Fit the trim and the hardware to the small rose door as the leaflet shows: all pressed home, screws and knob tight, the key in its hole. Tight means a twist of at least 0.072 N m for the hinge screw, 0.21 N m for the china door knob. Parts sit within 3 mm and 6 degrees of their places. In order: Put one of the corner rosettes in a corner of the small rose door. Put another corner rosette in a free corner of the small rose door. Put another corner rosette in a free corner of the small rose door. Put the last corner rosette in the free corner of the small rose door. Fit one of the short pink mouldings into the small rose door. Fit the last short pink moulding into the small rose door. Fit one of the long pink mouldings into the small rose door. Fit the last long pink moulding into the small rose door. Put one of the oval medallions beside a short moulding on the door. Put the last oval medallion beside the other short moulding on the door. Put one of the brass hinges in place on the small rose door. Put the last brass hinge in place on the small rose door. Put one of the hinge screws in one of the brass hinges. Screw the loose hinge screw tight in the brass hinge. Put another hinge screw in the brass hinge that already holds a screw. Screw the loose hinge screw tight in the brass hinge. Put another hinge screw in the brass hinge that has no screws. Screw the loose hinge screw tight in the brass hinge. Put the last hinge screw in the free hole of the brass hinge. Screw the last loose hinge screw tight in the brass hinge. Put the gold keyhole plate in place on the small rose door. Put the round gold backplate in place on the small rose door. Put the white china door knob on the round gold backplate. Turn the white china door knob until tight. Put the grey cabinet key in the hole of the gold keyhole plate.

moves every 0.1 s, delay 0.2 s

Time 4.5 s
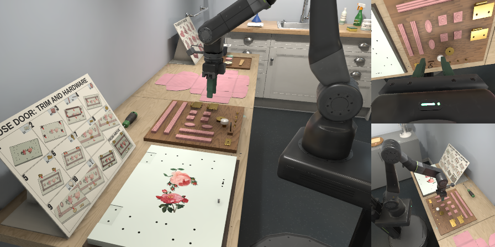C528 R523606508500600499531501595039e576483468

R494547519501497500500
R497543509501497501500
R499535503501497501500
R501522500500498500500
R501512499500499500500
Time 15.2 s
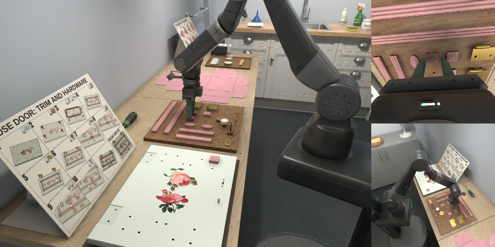C528 R505632521500600500524500597039e550502482

hold
R501501500
R501506499
R501511499
R500510499
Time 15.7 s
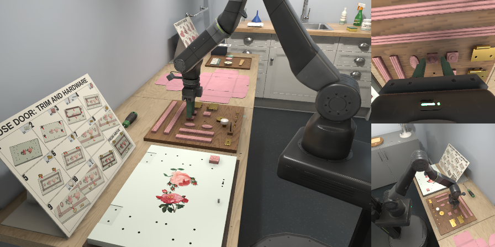C528 R505633521500600500524500597039e549503482

R501507500
R501504500
hold
hold
R501499499500500500461
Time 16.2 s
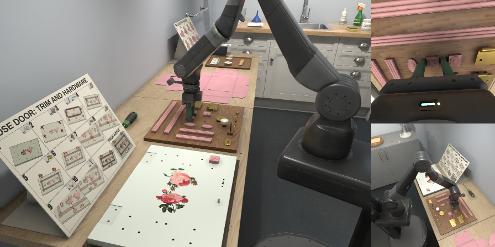C528 R505637521500600500524500597039e547505483

hold
R501499500
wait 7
R501499499
hold
hold
hold
R501496499
R501492499
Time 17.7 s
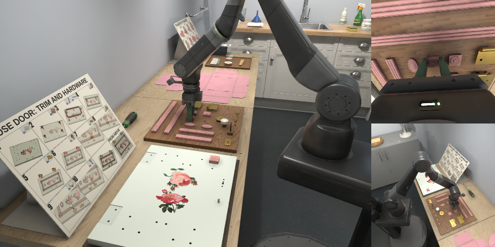C528 R505637521500600500524500597029e547505483

R501486499
R500483497
R496480485
R491481470
R488486458
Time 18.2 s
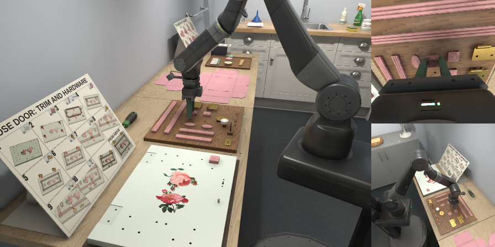C528 R505629518500600500524500597029e551500480

R486494453
R485498452
R485499452
R485499451
R486500451
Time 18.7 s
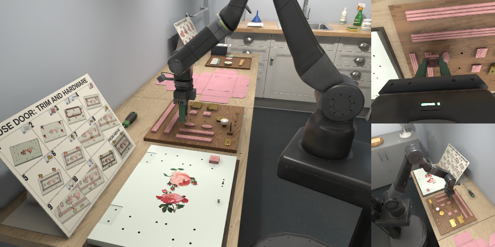C528 R496626493500600500524500597029e550497465

R486500452
R485500452
R485502452
R486504454
R489508463
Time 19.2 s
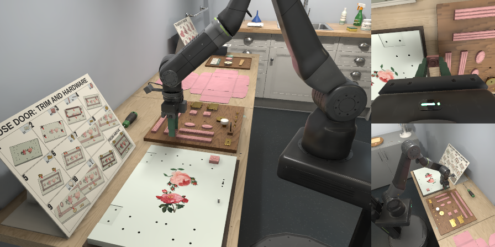C528 R488627465500600500524500597029e547498450

R493511472
R496510485
R499507495500501501500
hold
R502500500500500500500
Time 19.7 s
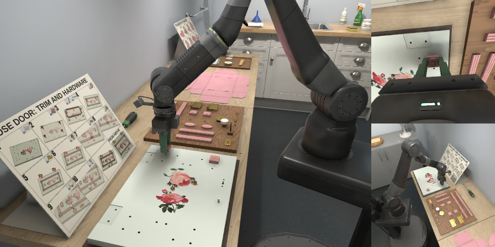C528 R484632452500600500524500597029e543502443

hold
hold
hold
hold
hold
R501499501
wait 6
R502501500
R502504500
R501505500500501501500
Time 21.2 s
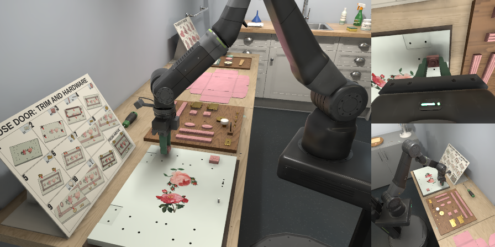C528 R484632453500600500524500597029e543503443

R501505501
R501506501500500500500
R501507500
hold
hold
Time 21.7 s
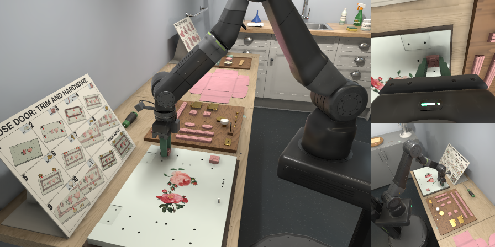C528 R484635453500600500525500597029e541504443

R502501500500500500515
R502500500500500500508
hold
R501499500
hold
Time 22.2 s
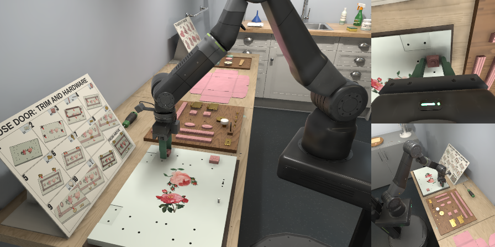C528 R484636453500600500525500597044e541504443

R501497501
R501491501
R502483503
R506479515
R511480530500500500505
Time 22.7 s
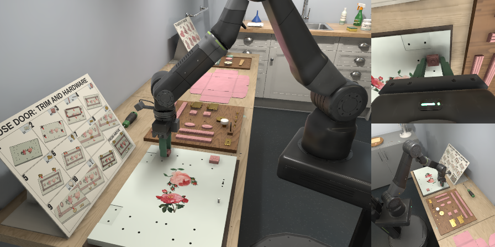C528 R484632453500600500525500597037e543502443

R514486542
R516493548
R517498550500500500497
R517499550
R517499550
